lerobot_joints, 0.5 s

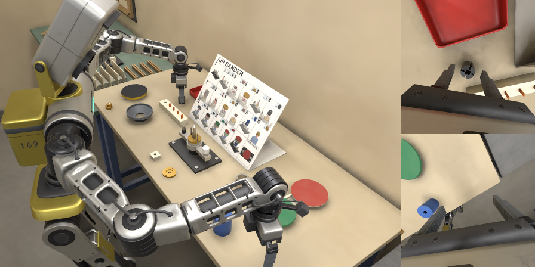R joints 86 63 -78 73 86 -98 9, 487 -452 161, 0 0 -100, 0 -100 0, 110. L joints 81 68 -96 76 90 -76 0, 457 468 36, 0 0 -100, -16 -99 0, 60. Torso joints 436. Base. Camera 220 -947 934, 18 77 -62, 97 -22 0
{"right_j1.pos": 86.2, "right_j2.pos": 63.0, "right_j3.pos": -78.1, "right_j4.pos": 72.9, "right_j5.pos": 85.8, "right_j6.pos": -97.7, "right_j7.pos": 9.5, "right_grip.pos": 100, "left_j1.pos": 81.3, "left_j2.pos": 67.8, "left_j3.pos": -96.2, "left_j4.pos": 76.5, "left_j5.pos": 90.0, "left_j6.pos": -75.6, "left_j7.pos": -0.3, "left_grip.pos": 55, "t1.pos": 435.7, "forward.pos": 0.0, "left.pos": 0.0, "turn_left.pos": 0.0}

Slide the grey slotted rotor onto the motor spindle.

{"right_j1.pos": 86.2, "right_j2.pos": 63.0, "right_j3.pos": -78.1, "right_j4.pos": 72.9, "right_j5.pos": 85.8, "right_j6.pos": -97.7, "right_j7.pos": 9.5, "right_grip.pos": 100, "left_j1.pos": 80.1, "left_j2.pos": 67.7, "left_j3.pos": -96.3, "left_j4.pos": 76.3, "left_j5.pos": 89.9, "left_j6.pos": -73.8, "left_j7.pos": -0.5, "left_grip.pos": 18, "t1.pos": 435.7, "forward.pos": -0.2, "left.pos": 0.0, "turn_left.pos": 0.0}
